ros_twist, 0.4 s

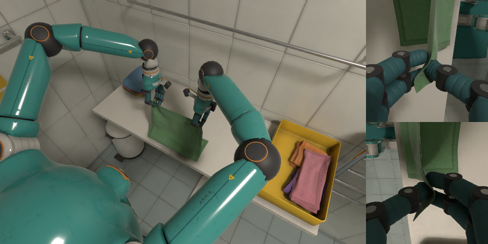R 512 -69 1029, -13 8 -99, 99 6 -12, 0, tips 0 -4 143, 12 7 145, -12 7 145. L 498 134 1029, -11 -8 -99, -99 -6 12, 0, tips 0 6 143, 12 -7 145, -12 -6 145. Base. Camera 97 -316 1667, 48 37 -79, 59 -81 -2

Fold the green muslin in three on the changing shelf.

right_twist: {linear: {x: 0.014, y: 0.001, z: -0.019}, angular: {x: 0.00, y: 0.04, z: 0.00}}
right_gripper: {position: 0.000}
right_thumb: {thumb_x: 0.000, thumb_y: 0.000, thumb_z: 0.000}
right_index: {index_x: 0.000, index_y: 0.000, index_z: 0.000}
right_middle: {middle_x: 0.000, middle_y: 0.000, middle_z: 0.000}
left_twist: {linear: {x: 0.014, y: 0.001, z: -0.019}, angular: {x: -0.01, y: 0.05, z: 0.00}}
left_gripper: {position: 0.000}
left_thumb: {thumb_x: 0.000, thumb_y: 0.000, thumb_z: 0.000}
left_index: {index_x: 0.000, index_y: 0.000, index_z: 0.000}
left_middle: {middle_x: 0.000, middle_y: 0.000, middle_z: 0.000}
cmd_vel: {linear: {x: 0.000, y: 0.000}, angular: {z: 0.000}}
